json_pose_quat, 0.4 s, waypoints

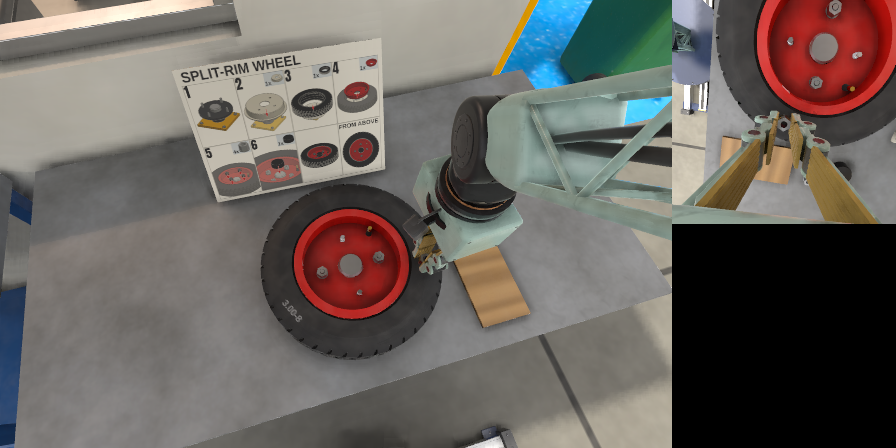R 551 -306 953, 0 -1 -100, 98 -22 0, 18. Base. Camera 450 -39 1575, 35 -23 -91, -52 -85 1
{"arm": {"position": [0.551, -0.306, 0.953], "rotation": [0.004, 0.781, 0.624, -0.005], "gripper": 0.018}, "base": [0.000, 0.000, 0.000]}

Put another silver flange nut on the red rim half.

{"arm": {"position": [0.561, -0.241, 0.952], "rotation": [0.000, 0.560, 0.828, 0.000], "gripper": 0.009}}
